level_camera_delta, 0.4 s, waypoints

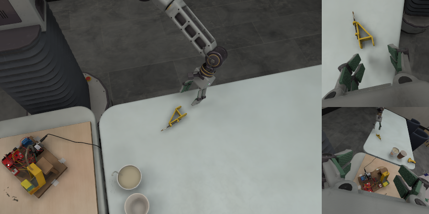R -605 647 309, 78 59 21, 29 -4 -96, 112. L 136 958 560, -37 90 -25, -59 -2 80, 74. Camera 1010, 0 89 46, 100 0 0

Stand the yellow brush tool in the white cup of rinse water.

R500500500500500500500 L494496481500504500500
